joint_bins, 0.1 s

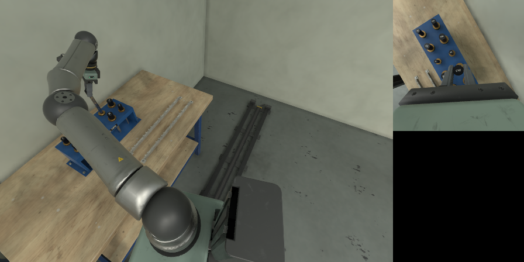R joints 21 73 -74 52 -93 -100 62, 584 -421 278, 26 31 -92, 76 -65 -1, 23. Torso joints 584. Base. Camera -50 78 827, 14 -58 -80, -97 -24 0

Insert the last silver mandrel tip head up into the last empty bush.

128 129 129 129 128 129 127 1 128 128 128 128
